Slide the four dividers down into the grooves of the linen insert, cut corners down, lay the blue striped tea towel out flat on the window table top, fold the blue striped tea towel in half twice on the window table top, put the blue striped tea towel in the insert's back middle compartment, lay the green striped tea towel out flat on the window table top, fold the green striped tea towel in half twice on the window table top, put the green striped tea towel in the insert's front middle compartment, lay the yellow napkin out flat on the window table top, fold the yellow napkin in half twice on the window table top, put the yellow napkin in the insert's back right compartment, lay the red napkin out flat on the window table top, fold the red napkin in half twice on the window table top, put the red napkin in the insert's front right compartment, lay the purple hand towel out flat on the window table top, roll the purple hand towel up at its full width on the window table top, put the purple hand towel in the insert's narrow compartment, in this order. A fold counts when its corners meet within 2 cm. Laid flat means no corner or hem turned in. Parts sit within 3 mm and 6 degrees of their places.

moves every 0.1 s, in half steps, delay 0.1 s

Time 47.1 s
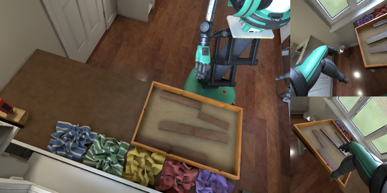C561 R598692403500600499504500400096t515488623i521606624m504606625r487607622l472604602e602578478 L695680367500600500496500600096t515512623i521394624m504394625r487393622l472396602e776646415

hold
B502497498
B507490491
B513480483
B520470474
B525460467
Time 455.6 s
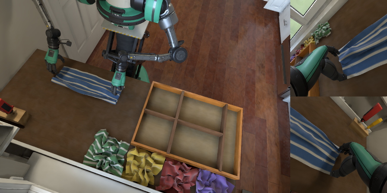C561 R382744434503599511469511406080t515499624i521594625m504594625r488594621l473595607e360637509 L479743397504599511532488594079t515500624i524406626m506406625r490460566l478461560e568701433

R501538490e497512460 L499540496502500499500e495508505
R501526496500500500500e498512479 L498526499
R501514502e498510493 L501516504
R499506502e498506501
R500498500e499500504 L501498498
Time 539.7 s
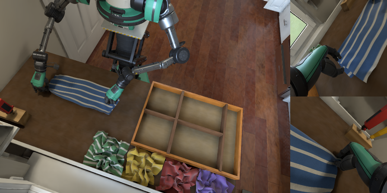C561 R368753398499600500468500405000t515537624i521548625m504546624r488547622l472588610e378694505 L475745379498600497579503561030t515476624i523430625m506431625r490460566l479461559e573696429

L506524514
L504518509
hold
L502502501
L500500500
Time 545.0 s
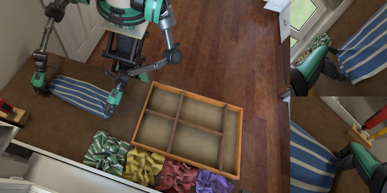C561 R368753398499600500468500405000t515537624i521548625m504546624r488547622l472588610e378694505 L474750372498600496555504584082t515500624i523403626m506402625r490460566l479461559e565703434

L502504499499510502500t500497500i500504500m500505500
L502506501i500503500m500505500
L500506500t500493500i500501500m500501500r500500499
Lt500499500m500502500r499500500
Lt500497500i500501500m500502500r500500499
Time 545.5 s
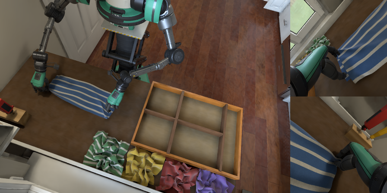C561 R368753398499600500468500405000t515537624i521548625m504546624r488547622l472588610e378694505 L474751372497600496559505580068t515494624i523411626m506411625r490460566l479461559e566702433

Lt500502500m500501500r500500501
hold
L499500502500502500500
L499504502499506498500
L502508501499510498500
L504510501500512500500
L504510501500512500500
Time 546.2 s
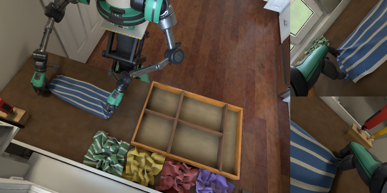C561 R368753398499600500468500405000t515537624i521548625m504546624r488547622l472588610e378694505 L474752372498600496562505578067t515494625i523411626m506412625r490460567l479461559e566702433

L502508501500510500500
L502506501500506500500
hold
hold
hold
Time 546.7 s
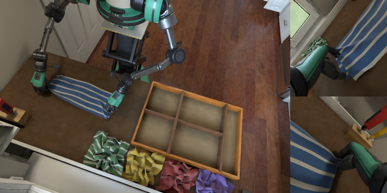C561 R368753398499600500468500405000t515537624i521548625m504546624r488547622l472588610e378694505 L475754372497600496568505573067t515494625i523411626m506412625r490460567l479461559e568701433

L500500500
L500502500
hold
L500504500
hold
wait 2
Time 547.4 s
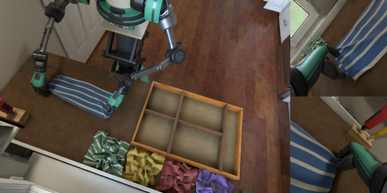C561 R368753398499600500468500405000t515537624i521548625m504546624r488547622l472588610e378694505 L475754372497600496568505573067t515494625i523411626m506412625r490460567l479461559e568701433

L499502498500496500500t500507500i500495500m500494500
L496502493499490502500t499515499i500489500m500488500
L493504488499486502500t500521497i500486500m500484500
L494504484500486500500t500520495i500490499m500488500
L496502484500488500500t501513495i500495499
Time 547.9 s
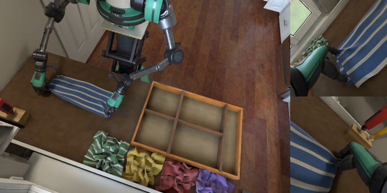C561 R368753398499600500468500405000t515537624i521548625m504546624r488547622l472588610e378694505 L474755370497600496562505578096t515512623i524398625m506398626r490460567l479461559e566702433

L498500487500490500500t500507496i500498499
L498500491498492499500t500498501
Lt500493503m500499499
L498502499
Lt500495502
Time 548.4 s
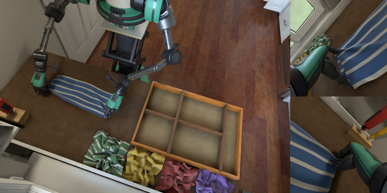C561 R368753398499600500468500405000t515537624i521548625m504546624r488547622l472588610e378694505 L473755368498600495557505582096t515516621i523399626m507394625r490460567l479461559e562704433

Lt501496502
Lt500495502
Lt500495502
L500492500
L500478500t500495502
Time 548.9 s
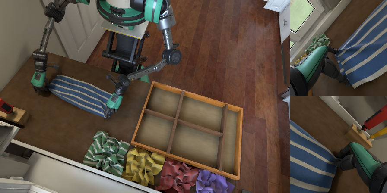C561 R368753398499600500468500405000t515537624i521548625m504546624r488547622l472588610e378694505 L473755368498600496557505582096t515514622i523399626m507393625r490460567l479461559e562704433

L501476498t500497501
L501486498t500501500
L500494500t500503499
hold
hold
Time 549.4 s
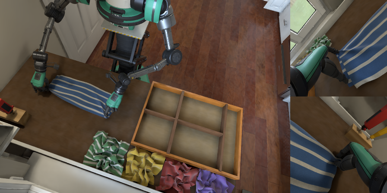C561 R368753398499600500468500405000t515537624i521548625m504546624r488547622l472588610e378694505 L473751368498600495557505582096t515512623i523399626m507393625r490460567l479461559e563703432

L501500502502504501500t500493502i500503500m500507501
L502500507502508501500t500487502i500508500m500513501
L503498511502510499500t500487501i501507499m500513500
L504498514502512499500t499490499i501505498m500511499
L506498516502514499500t499493499i500506499m500505500
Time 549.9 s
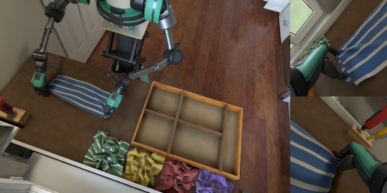C561 R368753398499600500468500405000t515537624i521548625m504546624r488547622l472588610e378694505 L474751369498600497561504579076t515499625i524408626m507407625r490460567l479461559e564703432

L506500516502516499500t500496500i500504500m500505500
L504502514502514499500t500496500i500502500m500502500r500500499
L503506511502510499500t501490500i500503500m500505500r500500498l500500499
L500510506502506501500t500498500i500501500m500501500r500500499l500500501
L499514502t500503500i500501500r500500501l500500501
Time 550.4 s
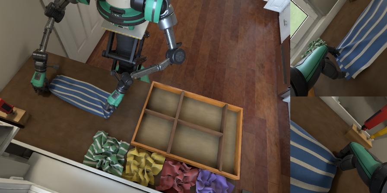C561 R368753398499600500468500405000t515537624i521548625m504546624r488547622l472588610e378694505 L475752373499600499570502571059t515488624i524414625m507414625r490460565l479461559e567701431

L500512500r500500501
L500508500
Lt500501500
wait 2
L500500500
L500502500
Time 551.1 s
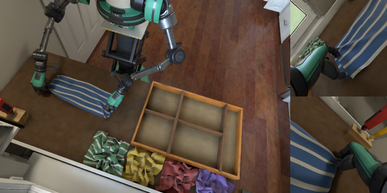C561 R368753398499600500468500405000t515537624i521548625m504546624r488547622l472588610e378694505 L475754373498600499570502571064t515493624i524414625m507413625r490460566l479461560e567701432

L500504500
L500506500
L500506500
hold
Lt500499500
hold
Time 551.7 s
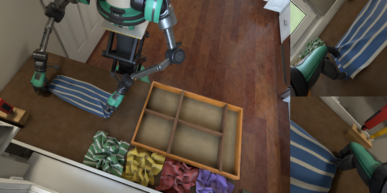C561 R368753398499600500468500405000t515537624i521548625m504546624r488547622l472588610e378694505 L475755373498600499570502571064t515493624i524414625m507414625r490460566l479461560e567701432

Lm500500501
hold
Lm499500501
L501506496501496498500t500505500i500494500m499493501
L501506490501488498500t500512500i500488500m499485500
L498506485499484498500t501519498i500488500m499477499
L496504484500484500500t501521496i500487499m499474499
L497504482500484500500t501516495m500479498
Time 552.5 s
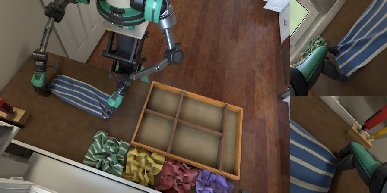C561 R368753398499600500468500405000t515537624i521548625m504546624r488547622l472588610e378694505 L474755371499600498565502576093t515508624i524401625m506398625r490460566l479461560e565702432

L496502484500486500500t501510495
L497500489t500498501
L498502493500496500500t500494503m500501500
Lt502493503m500509501
Lt499496502m500511502
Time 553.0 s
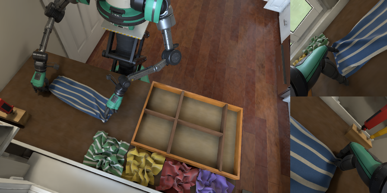C561 R368753398499600500468500405000t515537624i521548625m504546624r488547622l472588610e378694505 L473755368498600498558503581096t516515622i524394624m506383624r490460566l479461560e562704432

Lm500510502
Lm500508502
L501502502501500498500m500507501
Lm500506501
Lm500505501
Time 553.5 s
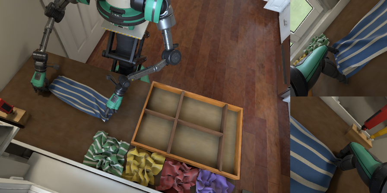C561 R368753398499600500468500405000t515537624i521548625m504546624r488547622l472588610e378694505 L473755368498600497558503581096t515512623i524394624m506393625r490460566l479461560e562704432

Lm500505501
hold
L500494500
L500482500
L499466498
L497450497500498500500m500497500
L487452486500492500500
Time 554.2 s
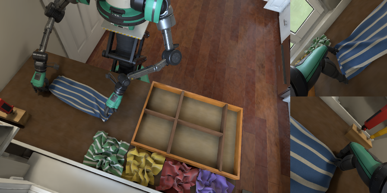C561 R368753398499600500468500405000t515537624i521548625m504546624r488547622l472588610e378694505 L473750367499600498558503581096t515512623i524394624m506398626r490460566l479461560e562703432

L475470470502484499500m500497499
L466486459502478499500
L461494454502476499500m500499500
L461498454501476498500m500499500
L461500454501476498500
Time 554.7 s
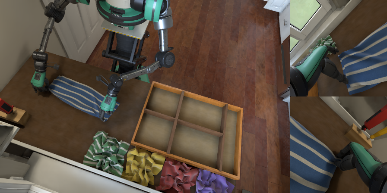C561 R368753398499600500468500405000t515537624i521548625m504546624r488547622l472588610e378694505 L465745357500600500542500591096t515512623i524394624m506394625r490460566l479461560e548703426

L467506462500480500500
L480512476500486500500
L491514489
hold
hold
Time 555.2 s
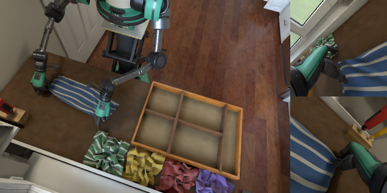C561 R368753398499600500468500405000t515537624i521548625m504546624r488547622l472588610e378694505 L460747351501600500532500595096t515512623i524394624m506394625r490460566l479461560e538702424

L500498500500498500500
hold
hold
Lt500495501i500508501m500506500
Lt500489501i500514501m500511500
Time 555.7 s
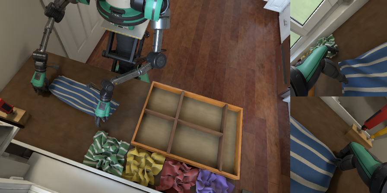C561 R368753398499600500468500405000t515537624i521548625m504546624r488547622l472588610e378694505 L460747351501600500531500595096t515512623i524395625m506394625r490460566l479461560e538702424

Lt500489501i500513500m500512500
Lt500487500i500511500m500512500
Lt500488500i500512500m500512500
Lt500488500i500512500m500512500
Lt500489500i500505500m500511500
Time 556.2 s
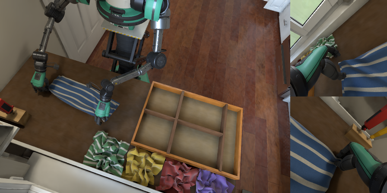C561 R368753398499600500468500405000t515537624i521548625m504546624r488547622l472588610e378694505 L460747351501600500531500595062t515493624i524417626m506414625r490460566l479461560e538702424

Lt500496500i500503500m500505500
Lt500497500m500504500
Li500502500m500501500l500500499
Lt501491499i500505499m500505499r500500498l500500498
Lt500499500i500501500m500501500r500499500l501500500
Lt500501500i500499500r500500501l500500501
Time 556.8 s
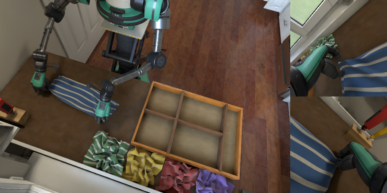C561 R368753398499600500468500405000t515537624i521548625m504546624r488547622l472588610e378694505 L460747351501600500531500595044t515483624i524424625m506423625r490460566l479461559e538702424

Lr500500501l500500501
Lt500501500m500499500
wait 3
L501510498
L501518498
L501522498
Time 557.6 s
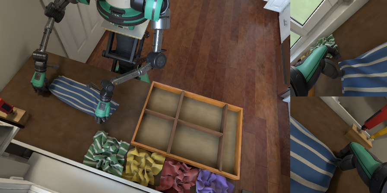C561 R368753398499600500468500405000t515537624i521548625m504546624r488547622l472588610e378694505 L460748351501600500531500595046t515484624i524423625m506423625r490460566l479461560e538702424

L501522498
L501522496500502500500
L501522496
L501514498
hold
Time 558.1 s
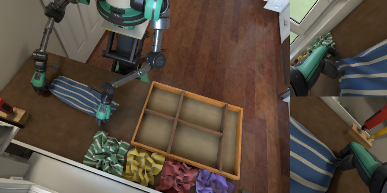C561 R368753398499600500468500405000t515537624i521548625m504546624r488547622l472588610e378694505 L460753350501600500532499595046t515484624i524423625m506423625r490460566l479461560e537703424

hold
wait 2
L500502500
hold
L500504500
hold
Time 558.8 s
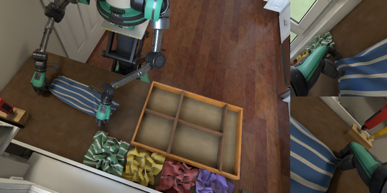C561 R368753398499600500468500405000t515537624i521548625m504546624r488547622l472588610e378694505 L460755350501600500532499595046t515484624i524423625m506423625r490460566l479461560e537703424

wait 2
Lt500497500i500502500m500503500
Lt500495500i500505500m500505500
Lm500505500
Lt500495500i500505500m500505500
L500502500i500504500m500505500
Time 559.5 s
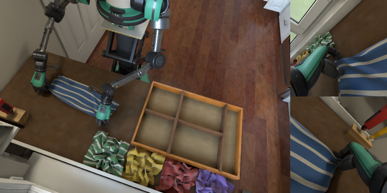C561 R368753398499600500468500405000t515537624i521548625m504546624r488547622l472588610e378694505 L460755350501600501532499595039t515481624i524427625m506427625r490460566l479461560e537703424

Lt500496500i500504500m500505500
Lt500496500i500504500m500505500
Lt500495500i500504500m500505500
Lt501495500i500505500m500505500
Lt501494500i500505500m500505500
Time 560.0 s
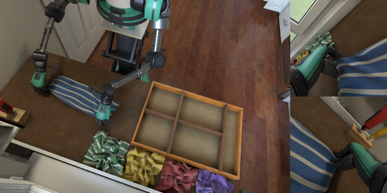C561 R368753398499600500468500405000t515537624i521548625m504546624r488547622l472588610e378694505 L460755350501600501532499595028t514478624i524434625m506435625r490460566l479461560e537703424

Lt501494500i500505500m500505500
Lt500494500i500505500m500505500
Lt500494500i500505500m500505500
Lt500493500i500505500m500505500
Lt500492499i500505500m500505500
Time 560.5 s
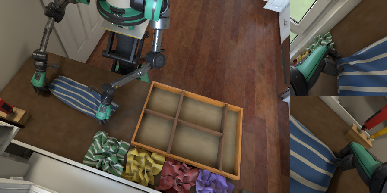C561 R368753398499600500468500405000t515537624i521548625m504546624r488547622l472588610e378694505 L460755351501600501532499595015t515472625i524441625m506443626r490460566l479461560e537703424

Lt500492499i500505500m500506500
Lt500492499i500506499m500506499
Lt501498499i500506499m500507499
Li500506499
hold
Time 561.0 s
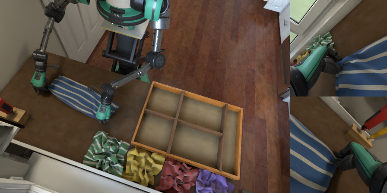C561 R368753398499600500468500405000t515537624i521548625m504546624r488547622l472588610e378694505 L460754350501600500532499595004t515468625i524449625m507448627r490460566l479461560e537703424

Lt500492499i499501500m499503498l500500499
Lt500487497i498501499m499504497r500500497l500500498
Lt501484496i498503498m499506496l501500497
Lr500500497
Lr500500497l501499497
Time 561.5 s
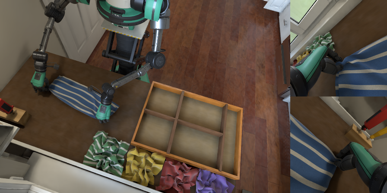C561 R368753398499600500468500405000t515537624i521548625m504546624r488547622l472588610e378694505 L460755350501600500532499595001t515466625i523450625m506450626r490460564l479461558e537703424

Lt501484495i499506498m499508496r500500497
Lt502474490i497510496m498513493r500500497l500500498
Lt504466484i496514493m498517490r500500497l500500498
Li496514493l500500498
Lt504466484i498515493r500499498l500499498
